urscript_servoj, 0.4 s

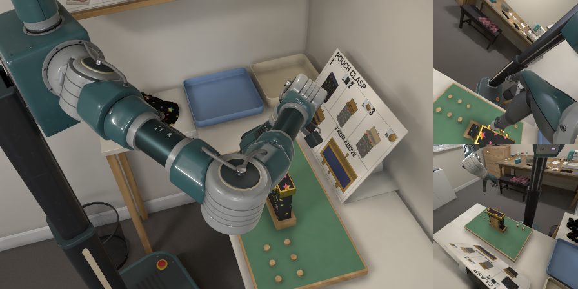R joints 57 77 -69 108 -72 105 53, 327 -328 313, 0 0 -100, -93 36 0, 96, tips 15 -12 123, 24 105 124, 6 106 126, -10 40 65, -21 39 60. Torso joints 906. Base. Camera -58 -823 1066, 34 61 -72, 82 -57 -9
servoj([0.9998, 1.3374, -1.2076, 1.8848, -1.2484, 1.8253, 0.9315])
rq_move(0)
set_thumb([0.015, -0.012, 0.123])
set_index([0.024, 0.105, 0.124])
set_middle([0.006, 0.106, 0.126])
set_ring([-0.010, 0.040, 0.065])
set_little([-0.021, 0.039, 0.060])
set_torso([0.906])
set_base([0.000, 0.000, 0.0000])

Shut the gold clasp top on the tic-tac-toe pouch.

servoj([0.9845, 1.4670, -1.1938, 1.9933, -1.2090, 1.8160, 0.9143])
set_index([0.024, 0.106, 0.125])
set_middle([0.006, 0.105, 0.125])
set_little([-0.021, 0.039, 0.059])
